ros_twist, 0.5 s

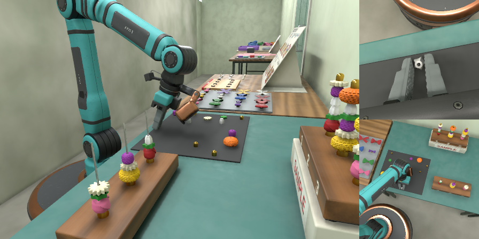R 385 -227 24, -38 6 -92, 16 99 0, 17. Camera 583 -982 301, -15 93 -32, 99 15 -4

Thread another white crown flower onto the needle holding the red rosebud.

twist: {linear: {x: 0.020, y: -0.070, z: 0.146}, angular: {x: -0.01, y: -0.01, z: 0.00}}
gripper: {position: 0.014}
